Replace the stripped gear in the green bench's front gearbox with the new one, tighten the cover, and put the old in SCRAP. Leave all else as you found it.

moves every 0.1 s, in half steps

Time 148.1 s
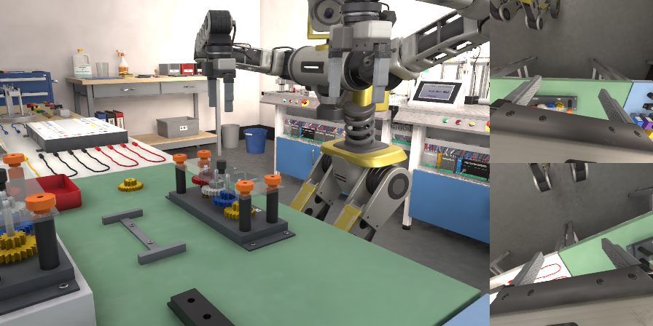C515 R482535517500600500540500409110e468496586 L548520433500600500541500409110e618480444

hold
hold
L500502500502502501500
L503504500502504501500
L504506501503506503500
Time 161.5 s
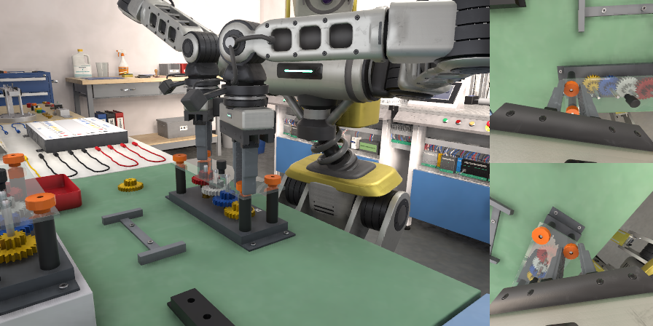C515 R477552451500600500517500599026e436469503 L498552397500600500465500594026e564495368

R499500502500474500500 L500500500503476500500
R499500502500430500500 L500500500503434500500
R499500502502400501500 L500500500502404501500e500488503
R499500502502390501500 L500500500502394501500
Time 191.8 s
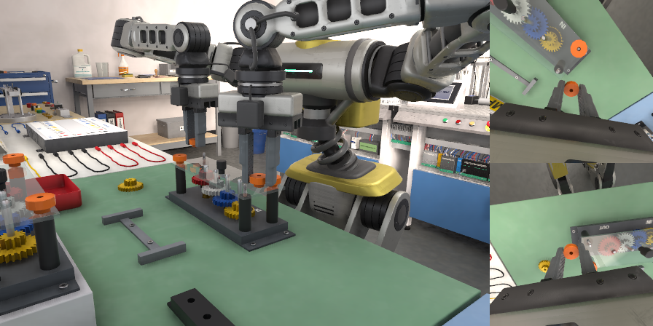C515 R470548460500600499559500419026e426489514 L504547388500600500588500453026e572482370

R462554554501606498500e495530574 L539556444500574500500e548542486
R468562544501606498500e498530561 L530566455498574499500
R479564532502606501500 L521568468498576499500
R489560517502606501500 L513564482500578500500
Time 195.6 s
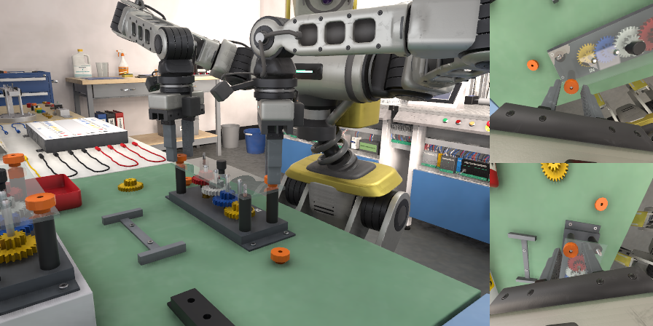C515 R466551443500600500557500582038e430480503 L509550405500600500503500600038e571493367

R500508500500518500500 L500510500500530500500
R500504500500506500500 L500504500
hold
hold
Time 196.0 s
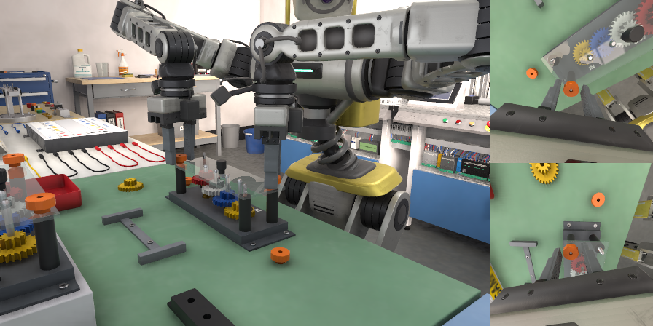C515 R466552443500600500564500577038e430480503 L509552405500600500516500599038e571494367

R500498500500500500462 L500500500500500500462
hold
hold
hold
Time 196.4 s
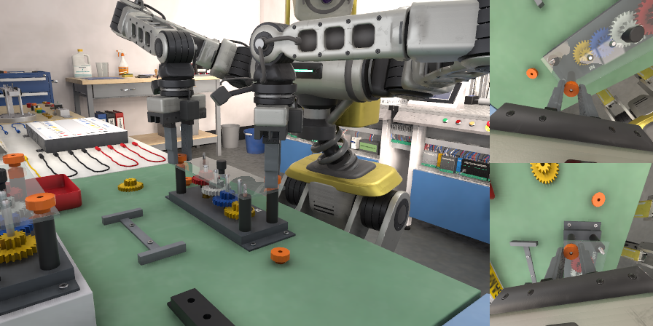C515 R465552442500600500564500577026e430480503 L509552405500600500517500599026e571494367

R499500502500492500500 L500498500500492500500
R499500502500454500500 L500498500500454500500
R499500502500412500500 L500498500500416500500
R499498502500392500500 L500498500500398500500e503484503
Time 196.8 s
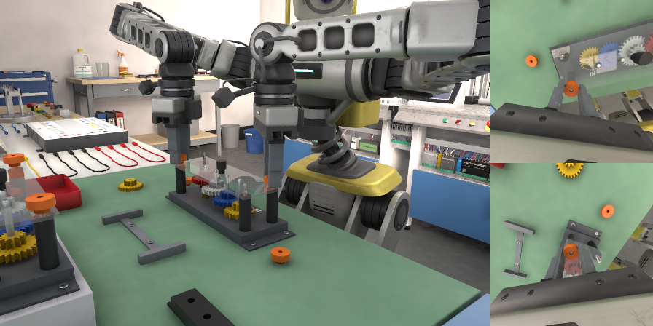C515 R466552442500600500526500597026e429482503 L509552405500600500475500597026e571494367

R499498502500388500500 L500498500502392501500
R499498502500390500500 L500498500502392501500
R499498502500390500500e496510502 L500498500502394501500e503488503
R500498500500390500500 L500498500502394501500
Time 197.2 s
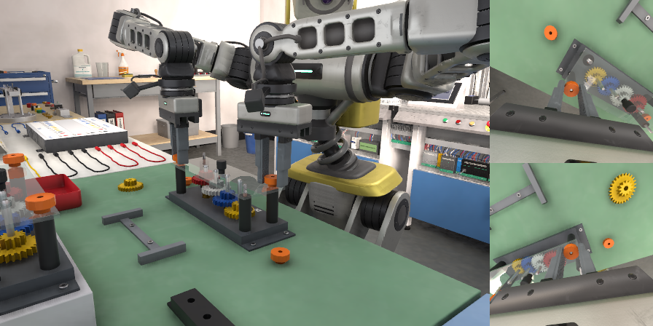C515 R465552443500600500447500585026e428485503 L509552405500600500413500550026e571491368

R500498500500390500500 L500498500502392501500
R500498500500390500500 L500498500502392501500e503488503
R500498500500390500500 L500498500502394501500
R500498500500390500500 L500498500502394501500
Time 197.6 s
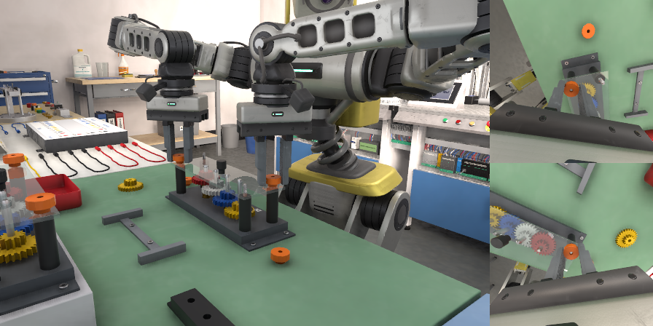C515 R465552443500600500402500518026e427489503 L509552405501600500404500472026e571489369

R500498500500390500500e498508499 L500498500502394501500e503486505
R500498500500390500500 L500498500502394501500
R501498498500390500500 L500498500502392501500
R501498498500390500500 L500498500502392501500e503484505
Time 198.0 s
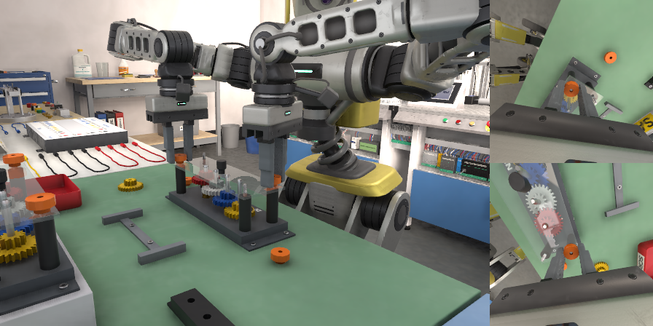C515 R465552443500600500420500441026e426491503 L509552405500600501453501412026e571486369

R501498498500390500500 L500498500500394500500
R501498498500390500500e498506499 L498498499500394500500
R503498500500388500500 L498498499500394500500
R503498500500388500500 L498498499500394500500e499482507
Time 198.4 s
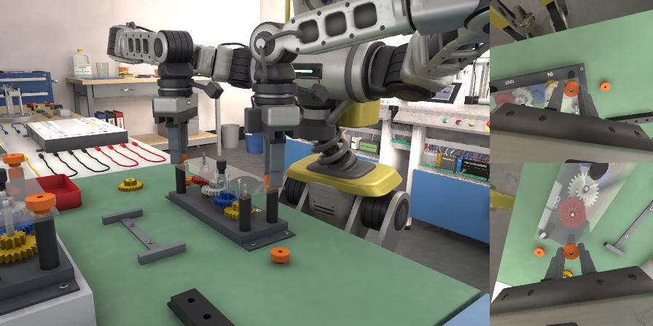C515 R465552443500600500489500401026e426494503 L509552405500600500530500405026e571483370

R503498500500390500500 L498498499500392500500
R502498501500390500500 L498500499500392500500
R502498501500390500500e498506499 L498498499500394500500e499482507
R502498501500390500500 L498498499500394500500
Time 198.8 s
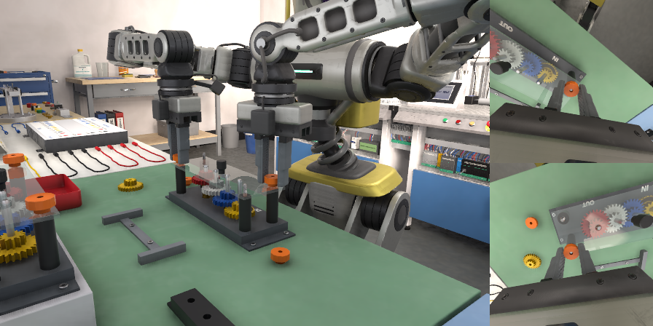C515 R465552442500600500565500424026e425496503 L509552405500600500589500455026e571479372

R502498501500390500500 L498498499500394500500
R502498501500390500500e500506500 L498500499500394500500e501480508
R502498501500390500500 L498500499500392500500
R502498501500390500500 L501500498500392500500
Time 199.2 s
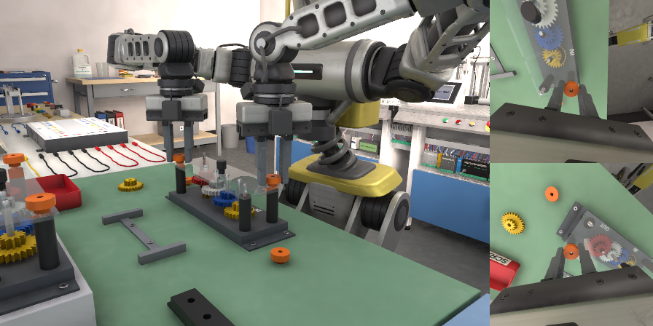C515 R465552442500600500600500496026e425498502 L509552405500600500595500533026e571475374

R502498501500396500515 L501500498500400500515e501476511
R500498503500434500509 L501500498500438500509
R500500503500476500500
L500500500
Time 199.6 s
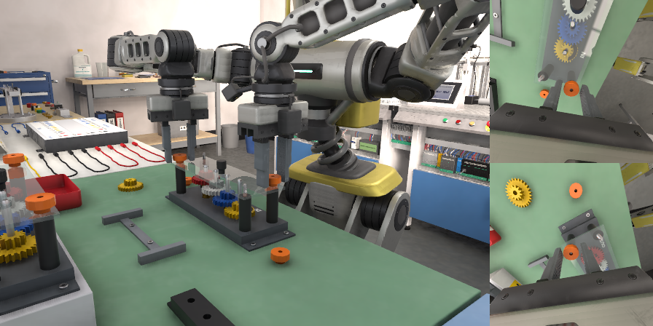C515 R465552443500600500593500536035e425499502 L509552405500600500576500565035e571472375

R498500499500508500500 L500500500500508500500
R500500500500546500500 L500500500500544500500
R500500500500588500500e502488501 L500500500500586500500
R500500500500606500500 L500500500500606500500
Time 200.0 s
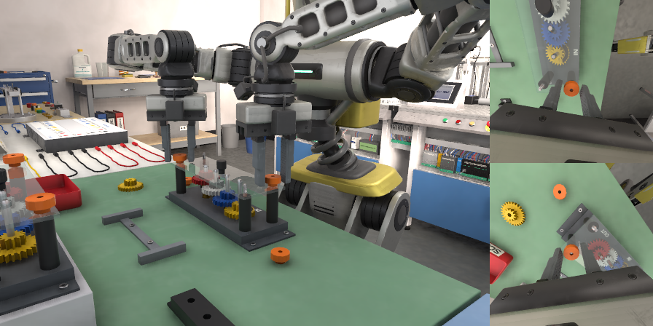C515 R465552443500600500600500493035e425498503 L509552405500600500596500527035e571474374

R500500500500610500500 L500500500500610500500e503518490
R500500500500610500500 L500500500500610500500
R500500500500610500500 L500500500500610500500
R500500500500610500500e502486501 L500500500500610500500e501516493
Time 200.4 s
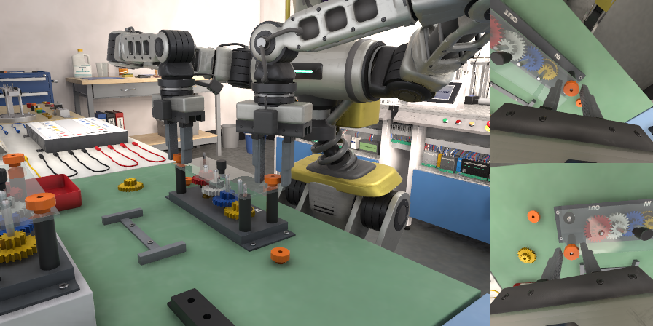C515 R465552443500600500570500429035e425497503 L509551405500600501590500457035e571479372

R500500500500610500500 L500500500500610500500
R501498498500610500500 L500500500499608502500
R500500500500610500500 L500502500500608500500e500516494
R500500500500608500500 L500500500498610499500
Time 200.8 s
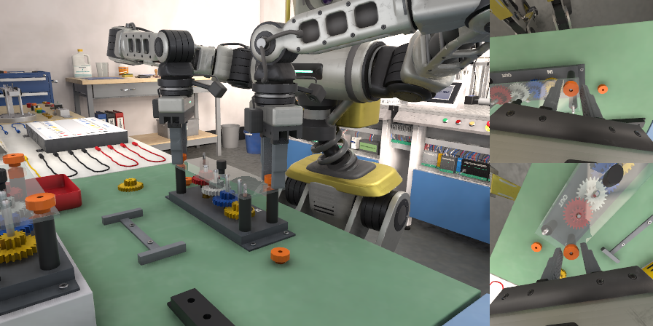C515 R465552443500600500485500401035e426494503 L509552405500600501521501402035e572482371

R500500500500608500500e502482504 L499498502500610500500
R500500500500610500500 L500500500500610500500
R500500500500610500500 L500500500499610502500e501512496
R500500500500610500500 L500500500499610502500
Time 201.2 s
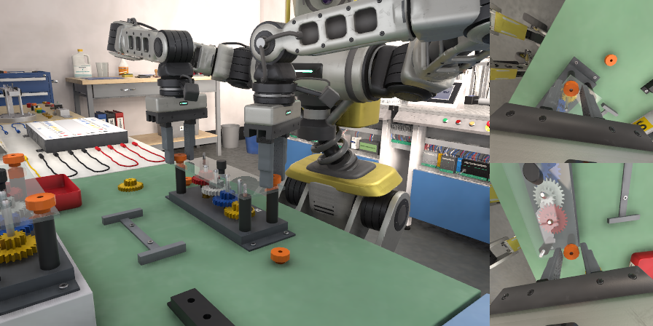C515 R465552443500600500418501443035e426491503 L509551405499600500442500418035e571486369

R500500500499610502500 L500500500500608500500
R500500500500610500500 L501500498498608499500e500508497
R500500500500610500500 L500500500498610499500
R500500500500610500500e504482501 L500500500500610500500
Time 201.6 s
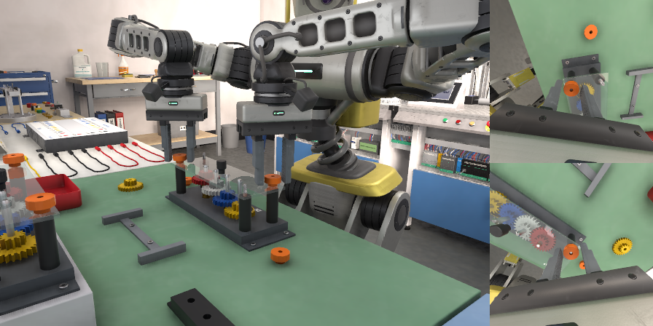C515 R465552443500600500402500522035e427489503 L509551405500600500401500486035e571488369

R500500500500610500500 L500500500500610500500
R500498500500610500500 L500500500499610502500
R500500500500610500500 L500500500499610502500e501508498
R500500500500608500500 L500500500500608500500
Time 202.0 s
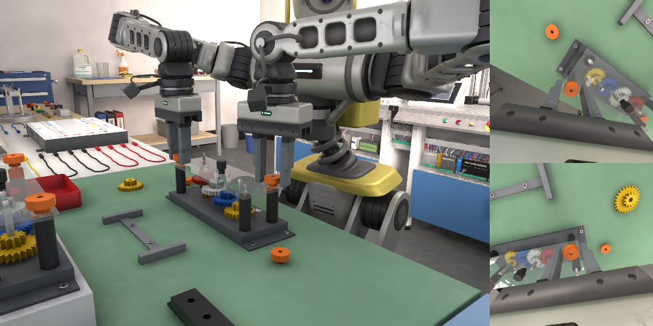C515 R465552443500600500450500586035e428486503 L509551405500600500422500563035e571491368

R500500500500608500500e508478499 L500500500500610500500
R500500500500610500500 L500500500500610500500
R500500500502604501500 L500500500500602500500e498508499
R500500500500564500500 L497500500500564500500
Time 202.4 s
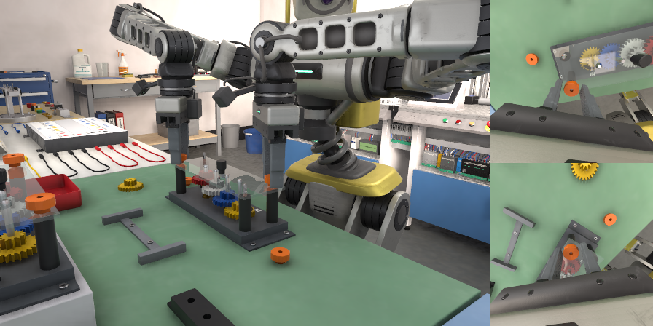C515 R465552443500600500523500597035e429482503 L509551405500600501487499599035e571494367

R500500500500522500500
L500500500
R500500500500500500465 L503500500499500502465
hold
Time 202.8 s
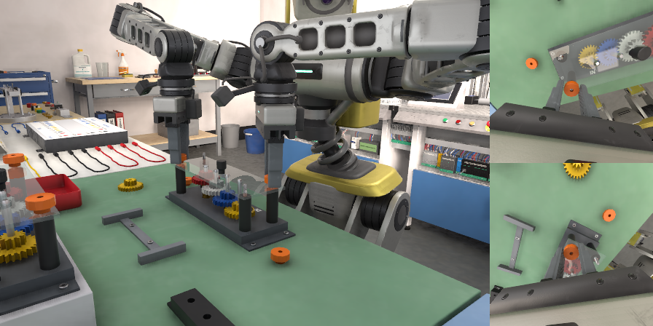C515 R465552442500600500527500596026e429482503 L509551405499600500491500600026e571494367

L500500500500500500500
hold
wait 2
R500498500500454500500 L500500500500454500500
R500498500500408500500 L500500500500408500500
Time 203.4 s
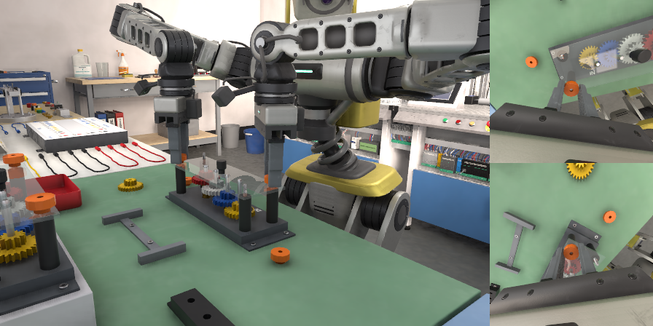C515 R465552442500600500514500599026e429482503 L509551405500600500478499598026e571494367

R500498500500392500500 L500500500500392500500e500486503
R500498500500392500500 L500500500501392498500
R500498500500390500500 L500500500501390498500
R500498500500390500500e496510499 L500500500500390500500e502486504
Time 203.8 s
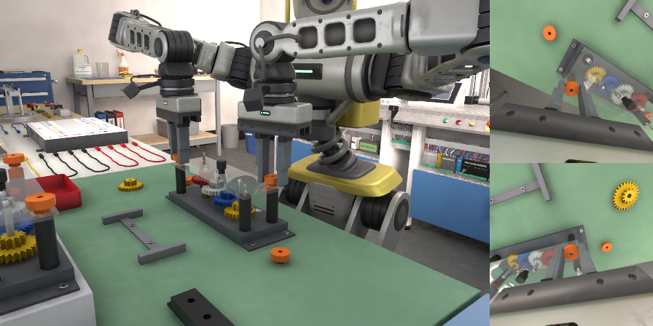C515 R465552442500600500446500584026e428487503 L509551405500600500420500560026e571492368

R500498500500390500500 L500500500500390500500
R500498500500390500500 L500500500500390500500
R500498500500390500500 L500500500500390500500e500488503
R500498500500390500500 L500500500502390501500
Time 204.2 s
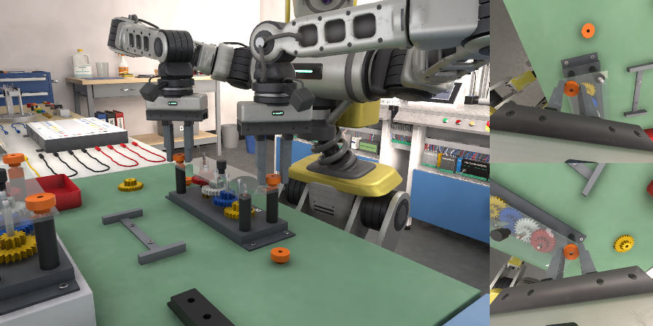C515 R465552443500600500402500518026e427489503 L509551405500600500402500482026e571489369

R500498500500390500500e498508499 L500500500502390501500e503480505
R500498500500390500500 L500500500500390500500
R500498500500390500500 L500500500500390500500
R500498500500390500500 L500500500500390500500
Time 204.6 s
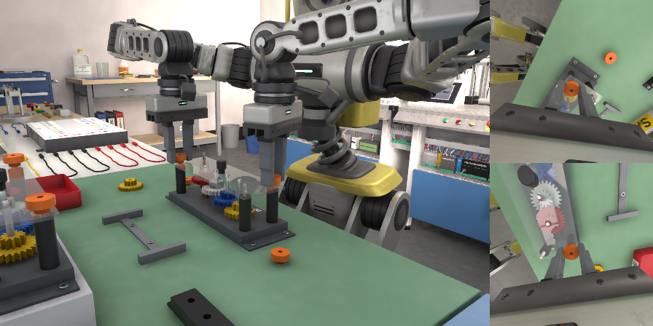C515 R465552443500600500427500432026e426492503 L509551405500600500455500411026e571485370

R500498500500390500500e498506499 L500500500500390500500e500484506
R500498500500390500500 L500500500502390501500
R500498500500390500500 L500500500502392501500e499484507
R500498500500390500500 L500500500502392501500
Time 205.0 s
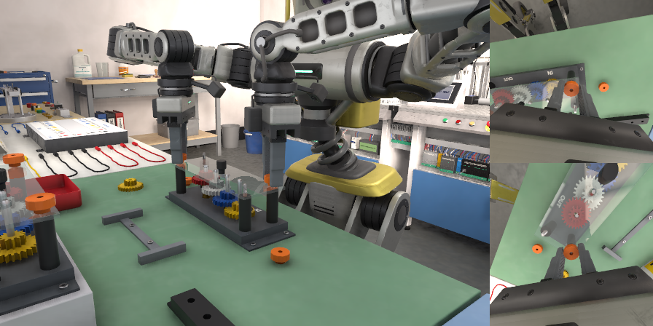C515 R465551443500600500500500400026e426494503 L509551405500600500534500406026e571482371

R500498500500390500500 L500500500502390501500e502482507
R500498500500390500500 L500500500502390501500
R500498500500390500500e498508499 L500500500502390501500
R500498500500390500500 L500500500502390501500
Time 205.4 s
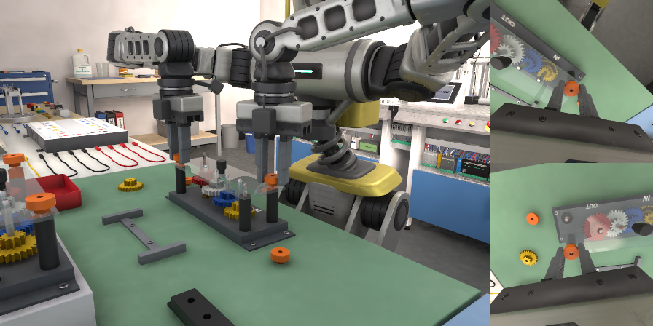C515 R465551442500600500573500432026e425497502 L509551405500600500592500461026e571478372

R500498500500390500500 L500500500502390501500e502480510
R500498500500390500500e500504500 L500500500502390501500
R500498500500390500500 L500500500502390501500
R500498500500398500514 L500500500502398501515
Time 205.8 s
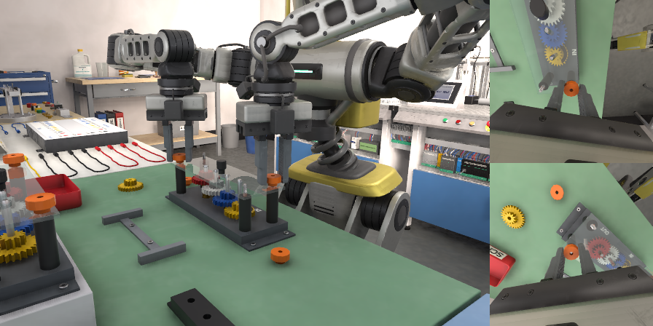C515 R465551442500600500600500507026e425498502 L509551405500600501591500541026e571474374

R500498500500436500509 L500500500500436500509
R502500501500476500500 L500500500500476500500
hold
R500502500500508500500 L500500500500508500500
